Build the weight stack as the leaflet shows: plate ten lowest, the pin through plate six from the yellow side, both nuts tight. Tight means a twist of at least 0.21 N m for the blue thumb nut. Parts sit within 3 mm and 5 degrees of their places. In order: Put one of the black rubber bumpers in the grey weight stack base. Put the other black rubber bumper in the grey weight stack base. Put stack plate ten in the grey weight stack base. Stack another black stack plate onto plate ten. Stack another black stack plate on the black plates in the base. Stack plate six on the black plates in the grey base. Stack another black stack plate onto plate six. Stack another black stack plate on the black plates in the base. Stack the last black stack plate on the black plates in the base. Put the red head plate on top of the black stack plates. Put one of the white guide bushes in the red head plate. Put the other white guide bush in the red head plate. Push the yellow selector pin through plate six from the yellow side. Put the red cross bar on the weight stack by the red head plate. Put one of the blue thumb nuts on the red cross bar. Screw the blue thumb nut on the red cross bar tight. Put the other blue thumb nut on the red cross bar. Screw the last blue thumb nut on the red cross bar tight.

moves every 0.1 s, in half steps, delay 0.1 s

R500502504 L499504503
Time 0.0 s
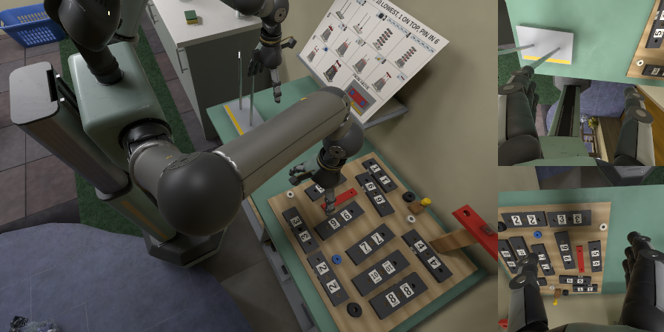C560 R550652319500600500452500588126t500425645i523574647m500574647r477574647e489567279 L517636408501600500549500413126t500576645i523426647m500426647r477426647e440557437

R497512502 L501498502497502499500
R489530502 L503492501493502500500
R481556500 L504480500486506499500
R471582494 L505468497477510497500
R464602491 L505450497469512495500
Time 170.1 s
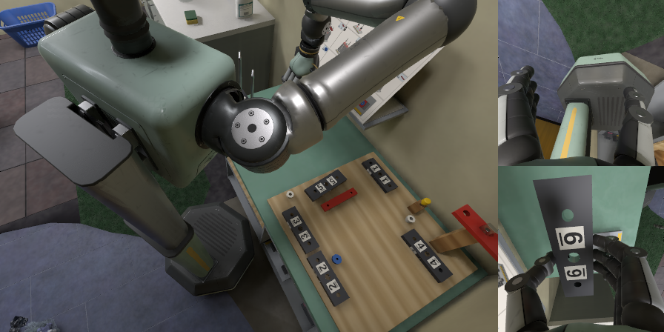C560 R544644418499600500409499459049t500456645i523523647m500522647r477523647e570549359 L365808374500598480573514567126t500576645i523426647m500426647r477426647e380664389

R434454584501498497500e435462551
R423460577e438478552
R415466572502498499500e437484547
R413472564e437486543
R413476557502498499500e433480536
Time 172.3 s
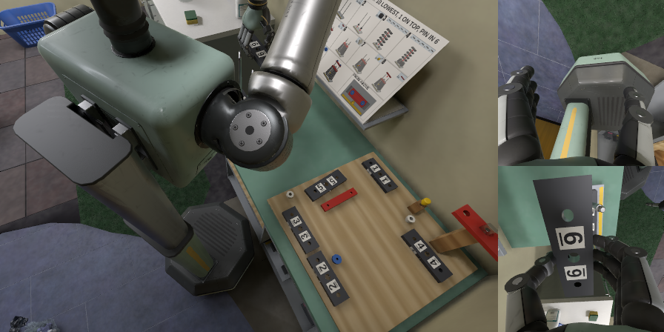C560 R508631448500600501410500456049t500456645i523523647m500522647r477523647e535542383 L365808374500598480573514567126t500576645i523426647m500426647r477426647e380664390

R481498495
R465500488
R455502483
R457506484499498498500
R469514488e510496494
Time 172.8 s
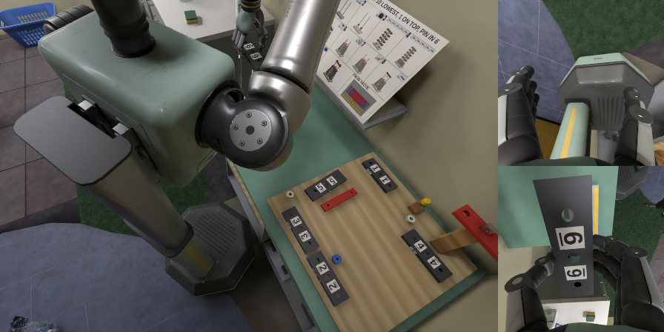C560 R501632444500600501410500456049t500456645i523523647m500522647r477523647e534542384 L365808374500598480573514567126t500576645i523426647m500426647r477426647e380664390

R484522496e517502494
R494526501e520506495
R498528504500500500500e520508495
R498528504e520508495
R498524504e520506495
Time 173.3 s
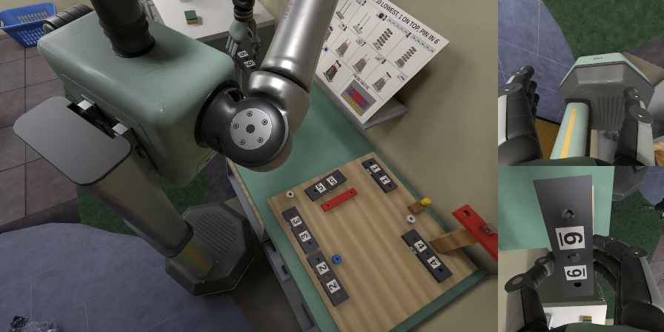C560 R498639443500600501410500456049t500456645i523523647m500522647r477523647e534546386 L366808374500598480573514567126t500576645i523426647m500426647r477426647e380664390

R499518503e519500493
R499510503m500485494e518496491
R499506503e517496490 L498510501
Re517494490
hold
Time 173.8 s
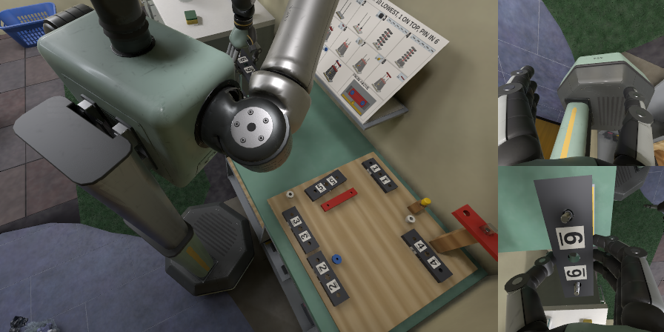C560 R498644443500600501410500456049t500456645i523523647m500522647r477523647e535548387 L366808374500598480573514567126t500576645i523426647m500426647r477426647e380664390

hold
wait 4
R497496502
hold
hold
R498508501
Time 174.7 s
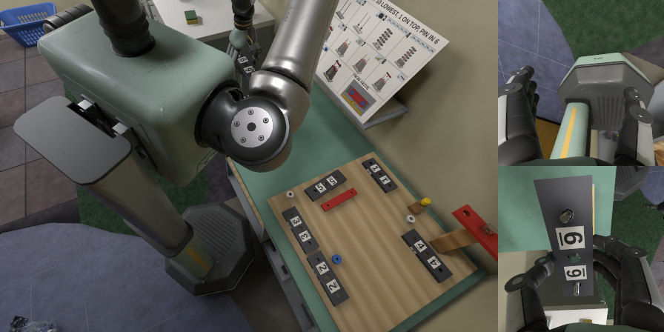C560 R498643443500600501410500456049t500456645i523523647m500522647r477523647e535548387 L366808374500598480573514567126t500576645i523426647m500426647r477426647e380664389

R498526501
R497552502e517520501
R497574502e516534507
R497588502e517544509
R497592502e515548510
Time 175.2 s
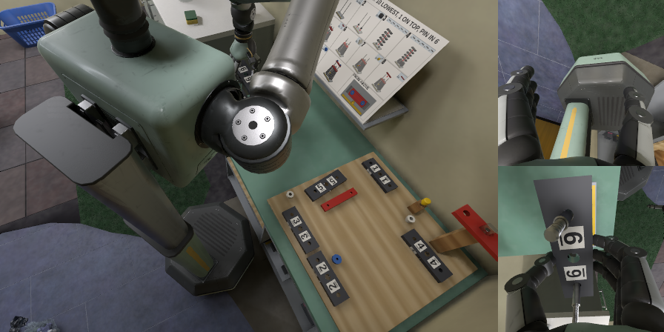C560 R498659443500600501410500456049t500455645i523523647m500521646r477522647e535557390 L366808374500598480573514567126t500576645i523426647m500426647r477426647e380664390

R497594502e512550509
R497592502e510552508
R497590502e509550507
R498582501e509548504
R498564501e505534501
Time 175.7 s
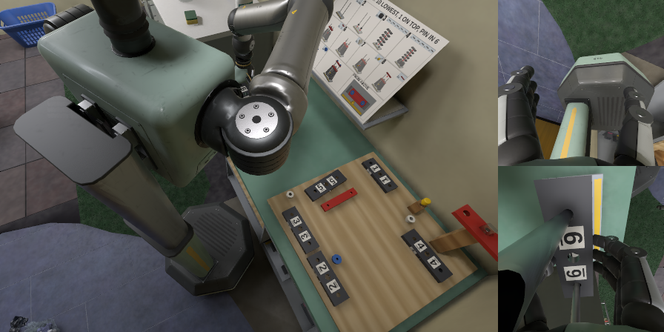C560 R498684443500600500410501456049t500456645i523523647m500522646r477523647e533574394 L366808374500598480573514567126t500576645i523426647m500426647r477426647e380664389

R499546503e511522498
R498526504e514512496
R499512503 L498508501
hold
hold
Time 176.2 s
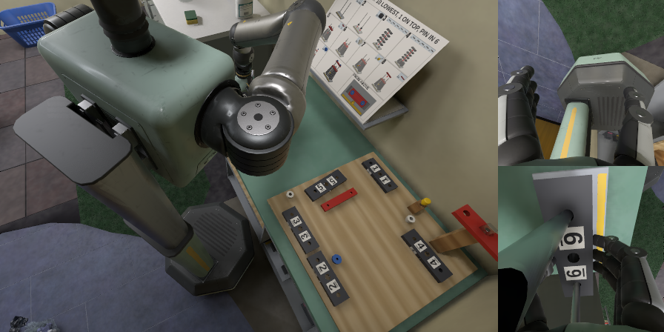C560 R498691443500600500410500456048t500455645i523523646m500521646r477523647e532579395 L365808374500598480573514567126t500576645i523426647m500426647r477426647e379664390

hold
R499506503500500500500t500514499i500493498m500493498r500494499
Rt500499500i500500501m500500501r500499500
Ri500501500m500501500r500501500
R499506503m500501500
Rt500501500i500501500r500501500
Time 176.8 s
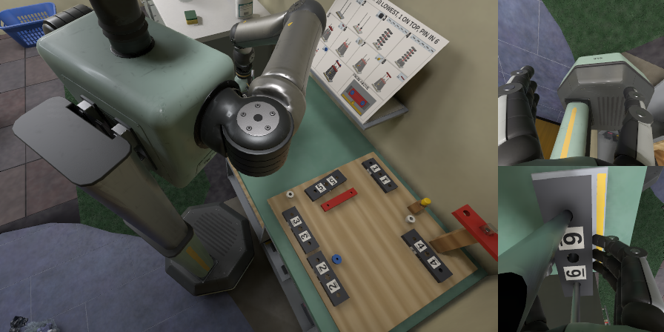C560 R498691443500600500410500456052t500453645i523524647m500523647r477524647e532579395 L366808374500598480573514567126t500576645i523426647m500426647r477426647e379664390

Rt500499500i500501500m500502500r500501500
Rt500496500i500506500m500506500r500506500
Rt500492500i500512500m500513500r500512500
Rt500489500i500518500m500518500r500518500
Rt500493500i500516500m500517500r500516500
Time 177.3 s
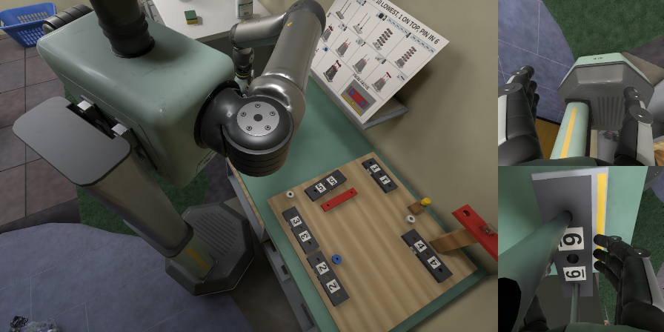C560 R498691443500600501410500456065t500448645i523532647m500531647r477532647e532579395 L366808374500598480573514567126t500576645i523426647m500426647r477426647e379664390

Rt500498500
Rt500501500
Rt500503501
Rt500503501
R499500503t500504500
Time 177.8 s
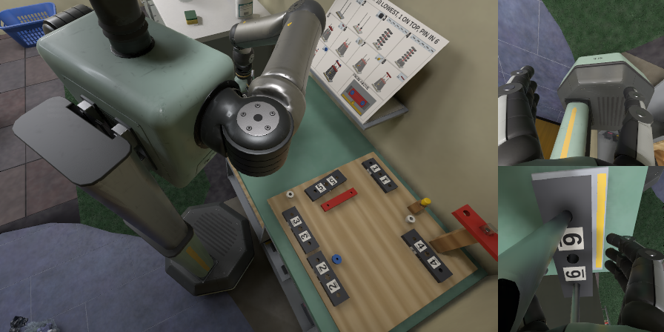C560 R498691443500600501410500456082t500445645i523545647m500545647r477545647e532579395 L366808374500598480573514567126t500576645i523426647m500426647r477426647e379664390

R499496503
R499484505t500503500
R498464504t500503500
R498438504t500503500
R500410504t500504500
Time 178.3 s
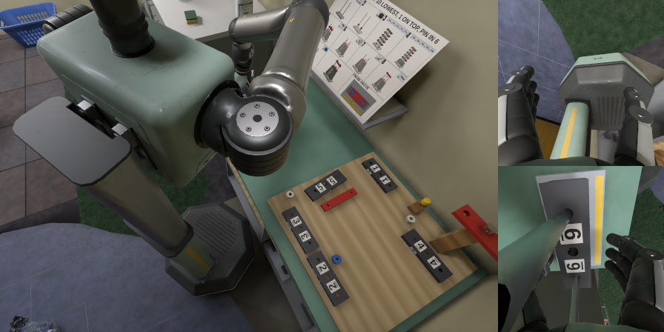C560 R498682443500600501410501456078t500450645i523545647m500545647r477545647e534574394 L366808374500598480573514567126t500576645i523426647m500426647r477426647e379664390

R500394504
R499384503e525414471
R499382503e518412468
R499380505
R505394497
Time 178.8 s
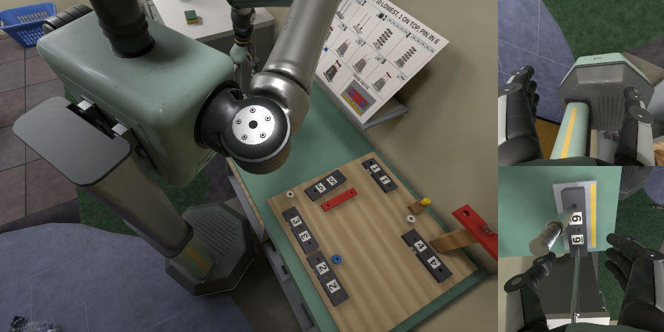C560 R497651443500600501410500456075t500452645i523545647m500545647r477545647e536553388 L366808374500598480573514567126t500576645i523426647m500426647r477426647e379664390

R516422484
R528466462
R544510441500504500500
R553540426500514500500
R555552418498526501500e595516441
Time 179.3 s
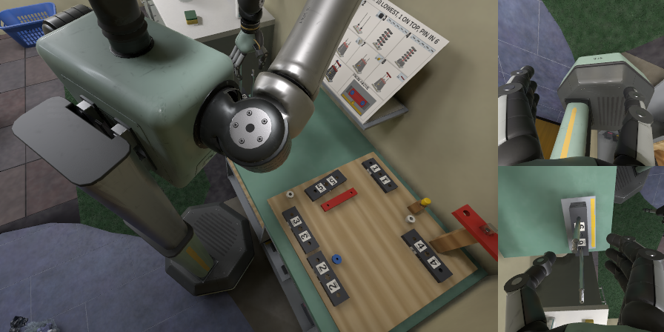C560 R507644430500600502408501460075t500452645i523545647m500545647r477545647e550548379 L365808374500598480573514567126t500576645i523426647m500426647r477426647e379664390

R554556416498536501500e591522438
R555558418498540501500e588526433
R562558421497542499500
R565556426497544499500
R568554431500544500500
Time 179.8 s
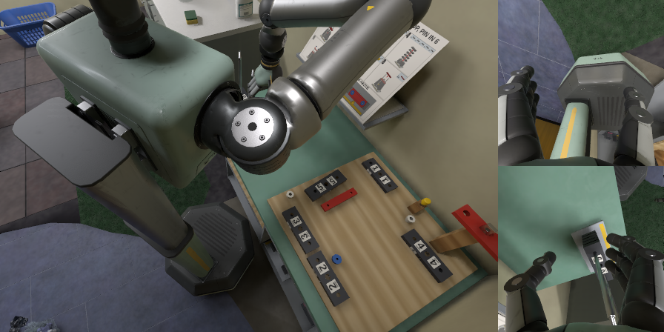C560 R523658407500600501400500496075t500452645i523545647m500545647r477545647e570556365 L366808374500598480573514567126t500576645i523426647m500426647r477426647e379664390

R572556433500544500500
R574556437498542501500e564536408
R578556439498542501500e560532398
R579556441500544500500e554534393
R579556441499544498500e545536393
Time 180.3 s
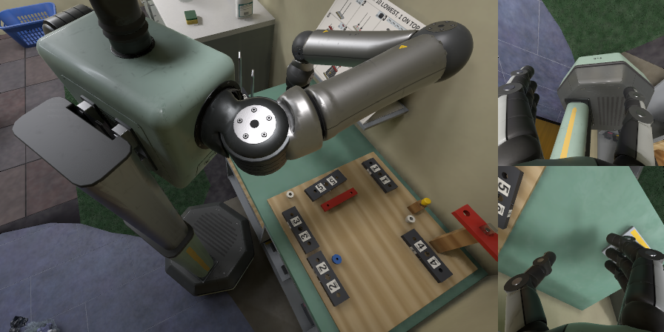C560 R544673389499600501407499536075t500452645i523545647m500545647r477545647e585567344 L366808374500598480573514567126t500576645i523426647m500426647r477426647e380664390

R581558440499544498500e540544387
R582560439500546500500e537558371
R583562436500546500500
R583562436499546498500e515554374
R577560437499540498500
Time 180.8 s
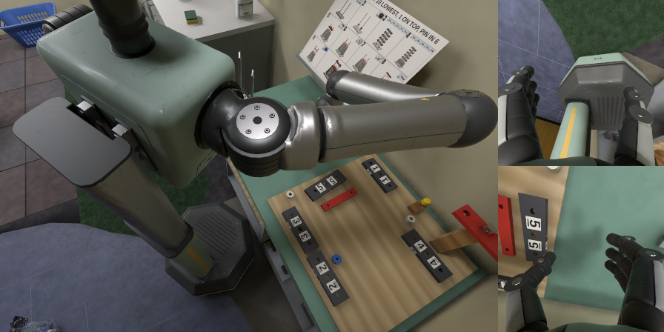C560 R566689371500600501430499571075t500452645i523545647m500545647r477545647e592580317 L366808374500598480573514567126t500576645i523426647m500426647r477426647e380664390

R574560437499534498500
R565554445500524500500
R550544456500514500500
R532530471
R516516488e493512462
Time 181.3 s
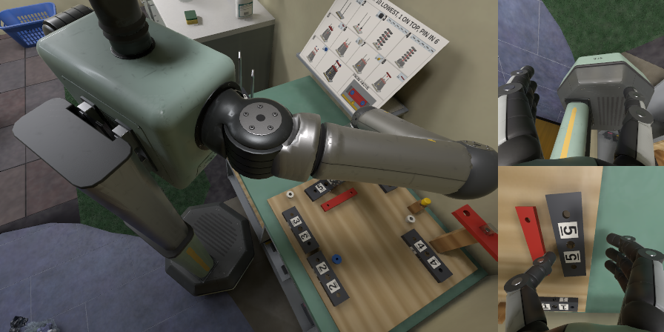C560 R581701357500600500445500584075t500452645i523545647m500545647r477545647e592586301 L366808374500598480573514567126t500576645i523426647m500426647r477426647e380664390

R505508497e495510468
hold
hold
hold
R500508504
R500518504
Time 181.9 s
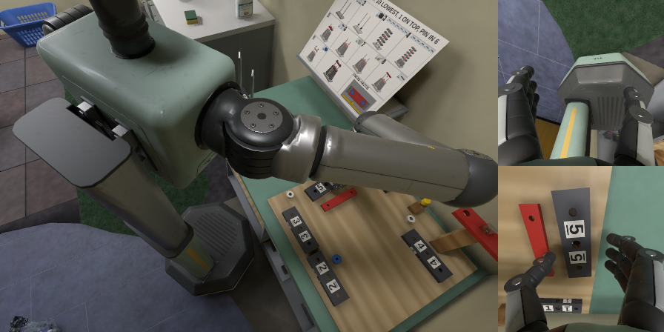C560 R582702356500600500445500584075t500452645i523545647m500545647r477545647e592588300 L366808374500598480573514567126t500576645i523426647m500426647r477426647e380664390

R500532504503502501500
R500540504
R500540504
R498536504
R499526503
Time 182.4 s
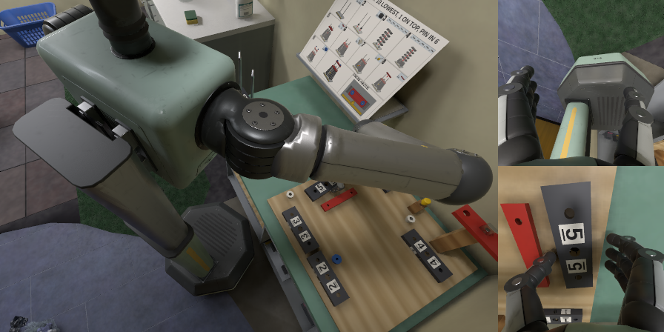C560 R583711357500600502446499584075t500452645i523545647m500545647r477545647e592592303 L366808374500598480573514567126t500576645i523426647m500426647r477426647e380664390

R499514503
hold
R499504503
Rt500501500i500499500m500499500r500499500
Rt500504500i500495500m500495500r500495500
hold
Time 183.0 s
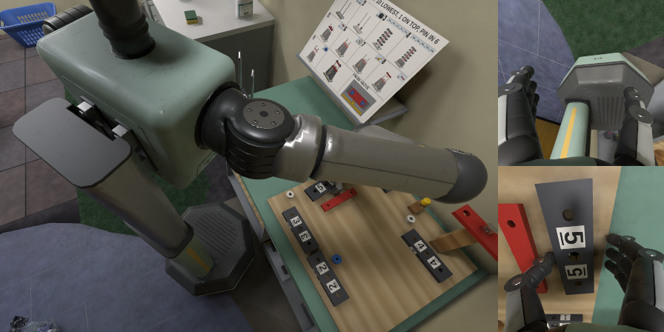C560 R583713357500600502446498584073t500453645i523544647m500544647r477544647e592593303 L366808374500598480573514567126t500576645i523426647m500426647r477426647e380664390

Rt500504500i500495500m500495500r500495500
Rt500499500i500495500m500495500r500495500
Ri500495500m500495500r500495500
Ri500495500m500495500r500495500 L497514502
Ri500495500m500495500r500495500
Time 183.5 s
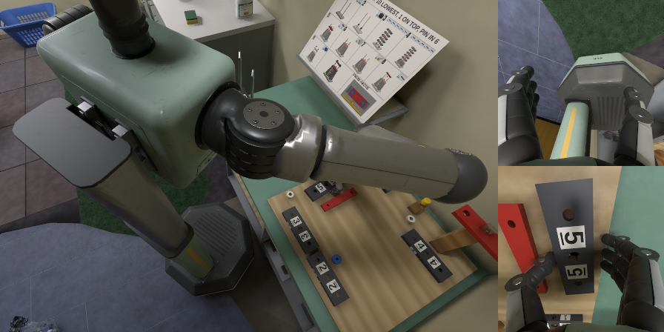C560 R583713357500600502446498584066t500453645i523536647m500536647r477536647e591593303 L365808374500598480573514567126t500576645i523426647m500426647r477426647e380664389

Ri500495500m500495500r500495500 L498512501
Ri500495500m500495500r500495500
Ri500495500m500495500r500494500
Ri500494500m500494500r500494500
Ri500494500m500494500r500494500
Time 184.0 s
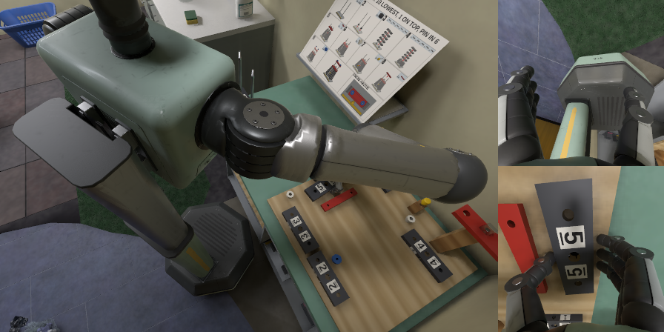C560 R583713357500600502446498584059t500453645i523529647m500529647r477529647e592593303 L366808374500598480573514567126t500576645i523426647m500426647r477426647e380664389

Ri500494500m500494500r500494500
Ri500494500m500494500r500494500
Ri500494500m500494500r500499500
R498502501t500504500i500498499m500498499r500497499
Rt500515499i500494498m500494498r500493498
Rt500525496i500490496m500490496r500488496
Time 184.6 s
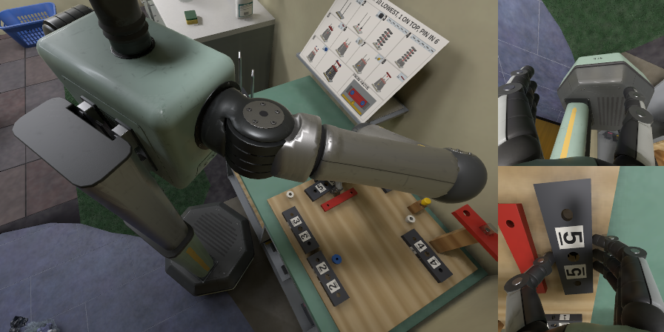C560 R583713357500600502446498584053t500453645i523524647m500523647r477524647e592593303 L366808374500598480573514567126t500576645i523426647m500426647r477426647e380664389

Rt500527495i500487496m500487496r500486496
Rt500527495i500485496m500486496r500485496
hold
Rm500486496
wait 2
R499492503
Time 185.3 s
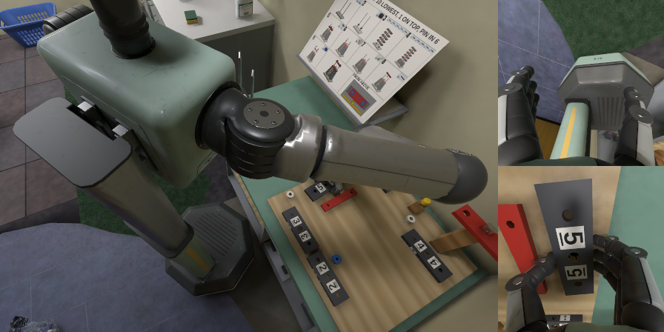C560 R583713357500600502446498584049t500456645i523523647m500523647r477523647e591593303 L366808374500598480573514567126t500576645i523426647m500426647r477426647e380664389

R498480504500498500500
R495460510500496500500
R489442521500492500500
R475426541499484498500
R462422560499476498500e505470527
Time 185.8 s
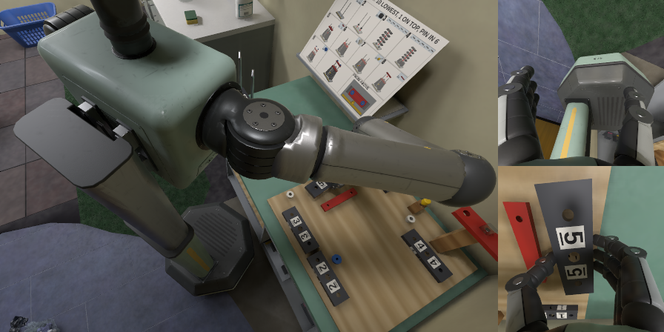C560 R580703360499600502440497580050t500456645i523523647m500523647r477523647e592589302 L366808374500598480573514567126t500576645i523426647m500426647r477426647e380664389

R454424574499470498500e505470544
R450426577499468498500e504470554
R449428578499468498500e502468557
R446428577499468498500e497468560
R442428579499466498500e495464561
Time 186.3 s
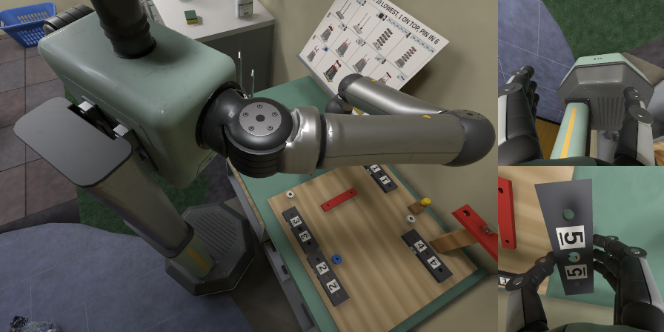C560 R567683380499600502420498559050t500456645i523523647m500523647r477524647e592581321 L366808374500598480573514567126t500576645i523426647m500426647r477426647e380664389

R444430578499466498500e490462562
R445430580499466498500e484456566
R446430577499468498500e476438566
R448432576499468498500e472430561
R448430576500468500500e462424558
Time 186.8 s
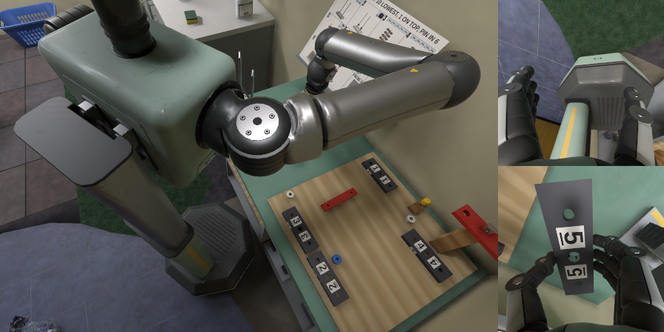C560 R552665400500600502405499532050t500456645i523523647m500523647r477524647e585568344 L366808374500598480573514567126t500576645i523426647m500426647r477426647e380664389

R448428576500468500500e460428550
R451428574499468498500e460444545
R449428575499466498500e457450545
R451430574499468498500e448436541
R448430576500468500500e443434537
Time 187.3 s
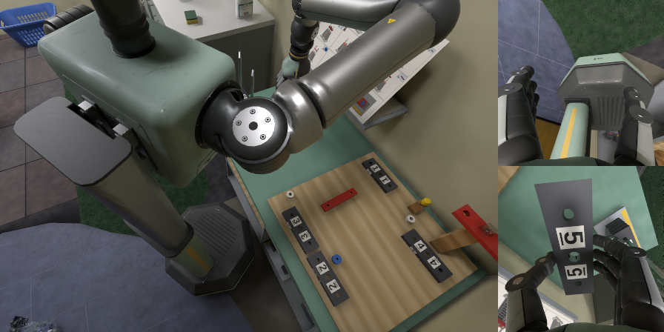C560 R538647420500600501400500502050t500456645i523523647m500523647r477524647e571552361 L366808374500598480573514567126t500576645i523426647m500426647r477426647e380664389

R445434575499468498500e442448535
R441440573499468498500e441460538
R438446572501468497500e438466537
R431456572502468499500e434472537
R424466571500468500500e426480540
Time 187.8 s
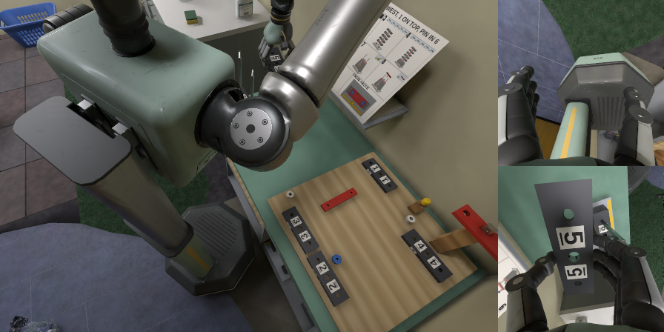C560 R522632439500600501404500471050t500456645i523523647m500523647r477524647e550543376 L366808374500598480573514567126t500576645i523426647m500426647r477426647e380664389

R428480559499472498500e435486532
R441490545501478497500e454492521
R467496527502488499500e481494507
R487498513e501494495
Re513492490
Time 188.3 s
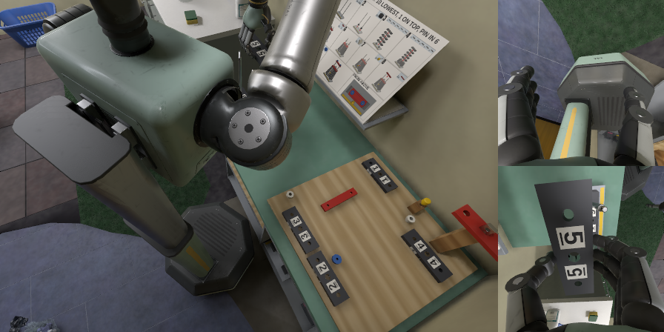C560 R509630449500600501410500456050t500456645i523523647m500523647r477524647e535542383 L365808374500598480573514567126t500576645i523426647m500426647r477426647e380664390

hold
hold
R498498504
hold
hold
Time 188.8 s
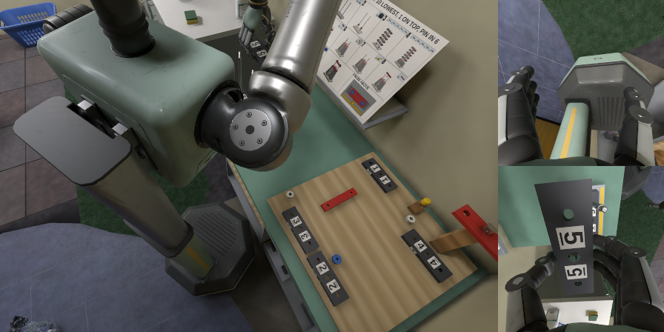C560 R509630448500600501410500456050t500456645i523523647m500523647r477524647e536543383 L366808374500598480573514567126t500576645i523426647m500426647r477426647e380664389

hold
R500498504
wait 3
R488496500
R477498493
R460500484
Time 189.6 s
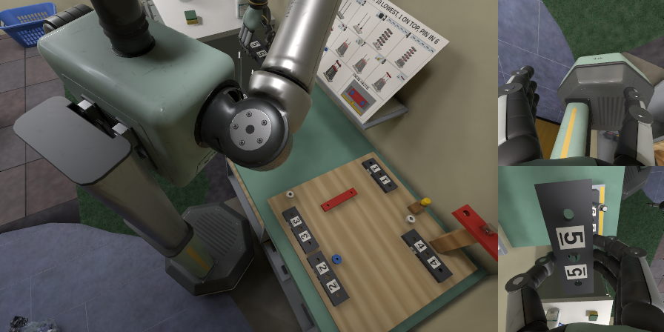C560 R508630448500600501410500456050t500456645i523523647m500523647r477524647e535543384 L366808374500598480573514567126t500576645i523426647m500426647r477426647e380664389

R451502481
R456510482500502500500
R470518490
R486528497i500485495m500485495r500484495e514504496
R495532503e515508498
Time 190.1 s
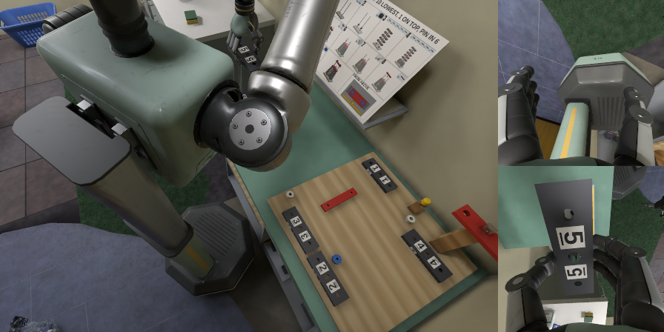C560 R498634443500600501410500457050t500456645i523523647m500523647r477524647e535545385 L365808374500598480573514567126t500576645i523426647m500426647r477426647e380664389

R498534504e518512499
R498536504e520512498
R499550503e520520502
R499564503e519528505
R499580503e519540508
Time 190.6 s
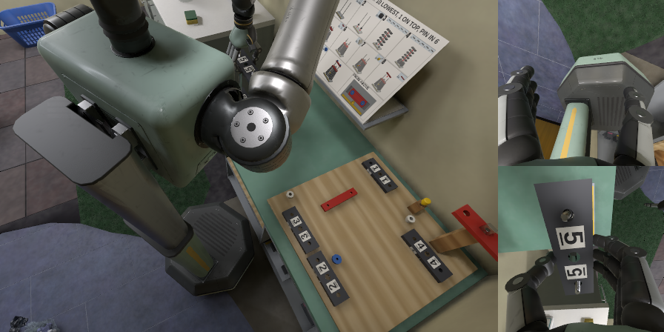C560 R498647443500600501410500457050t500456645i523523647m500523647r477523647e535552388 L366808374500598480573514567126t500576645i523426647m500426647r477426647e380664389

R498588504e518550510
R498594504e515550510
R499596503e511552510
R499594503e510554508
R499586503e506544506 L498510501
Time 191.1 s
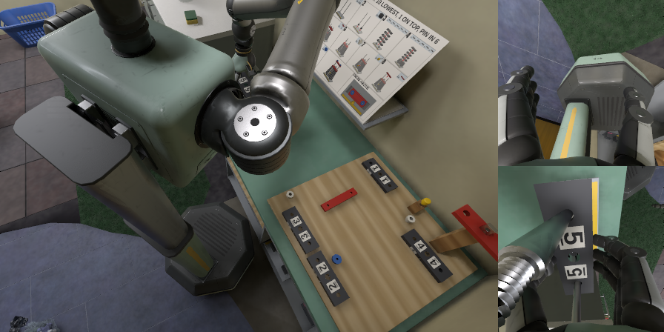C560 R498672443500600500410500457050t500456645i523523647m500523647r477523647e535569393 L366808374500598480573514567126t500576645i523426647m500426647r477426647e380664389

R500566504
R500546504
R499524503
R499512503
hold
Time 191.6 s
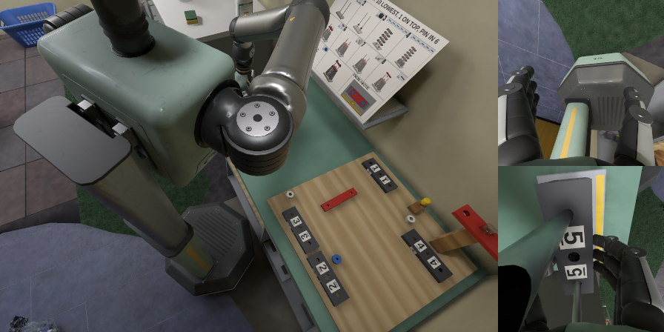C560 R498686443500600501410500457049t500456645i523523647m500523647r477523647e533576394 L366808374500598480573514567126t500576645i523426647m500426647r477426647e380664389

hold
R500508504t500520498i500489497m500489497r500488497
Rt500507500i500496499m500496499r500496499
R500506504499500498500t500500499i500501500m500501500r500501500
Rt500500499
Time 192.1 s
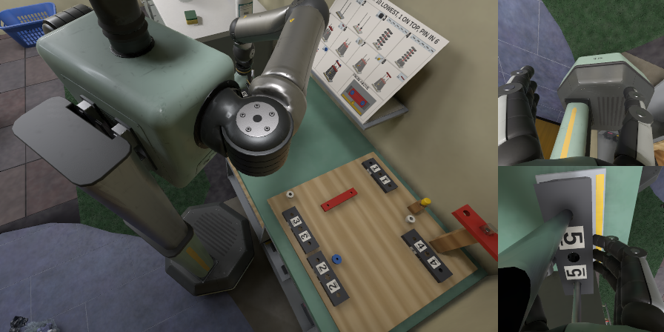C560 R498687443500600501410500457051t500454645i523523647m500522647r477523647e533576394 L366808374500598480573514567126t500576645i523426647m500426647r477426647e380664389

Ri500501500m500501500r500501500
Rt500500501i500501500m500501500r500501500
Rt500498501i500503500m500503500r500503500
R499504503t500494501i500509500m500510500r500509500
Rt500491500i500514500m500515500r500514500
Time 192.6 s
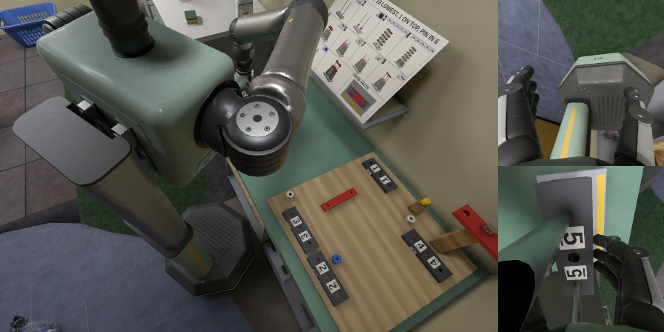C560 R498687443500600501410501457058t500452645i523528647m500527647r477528647e533577394 L366808374500598480573514567126t500576645i523426647m500426647r477426647e380664389

Rt500491500i500517500m500518500r500517500
Rt500495500i500513500
Rt500499499r500508499
hold
Rt500502500
